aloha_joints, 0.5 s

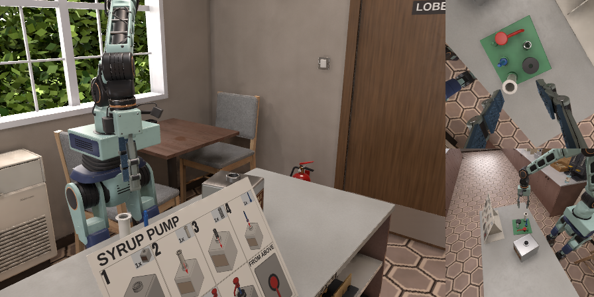R joints 9 28 -27 101 16 54 68, 457 -244 237, 2 1 -100, 93 -36 1, 62. Torso joints 455. Camera 1215 -774 598, -62 73 -30, 77 64 -1
[0.161, 0.491, -0.472, 1.760, 0.285, 0.947, 1.188, 0.45, 0.455]

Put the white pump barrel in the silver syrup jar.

[0.202, 0.494, -0.460, 1.912, 0.305, 0.800, 1.096, 0.45, 0.455]
